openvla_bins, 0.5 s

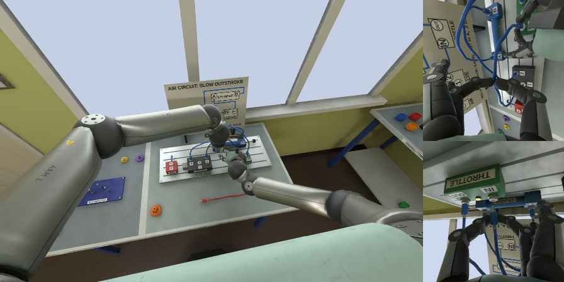R 128 64 895, 11 -22 97, -99 -4 10, 6, tips 0 -12 143, 23 82 144, 0 12 145, -23 77 145. L 32 -9 799, 4 8 100, -7 99 -7, 1, tips 0 11 129, 23 -82 143, 0 -7 131, -23 -82 143. Base. Camera 845, 0 -62 -79

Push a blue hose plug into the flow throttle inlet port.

128 129 131 128 120 135 0 128 128 128 128 128 128 128 128 128 128 128 128 128 128 128 128 128 128 1 128 128 128 128 128 128 128 128 128 128 128 128 128 128 128
